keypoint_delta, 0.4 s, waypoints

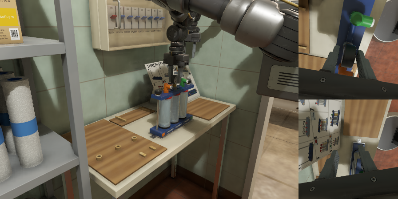R 220 168 1197, 0 100 0, 92 0 -39, 41. L 123 250 967, 0 100 -1, 75 0 -66, 36. Base. Camera 481, 0 34 94, 100 -1 0

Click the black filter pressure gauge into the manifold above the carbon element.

R500500500 L499463499501500501501500501 B500500500
